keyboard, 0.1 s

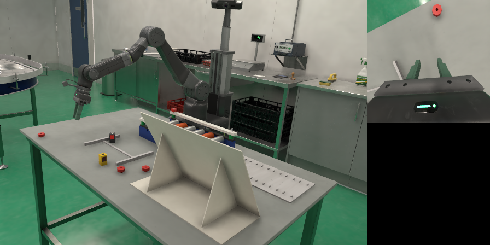R -499 476 1454, -21 95 -24, -50 10 86, 43. Base. Camera 569, 2 31 95, 100 -6 0

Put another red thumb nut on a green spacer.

> a23 f3 s8 q3 j1
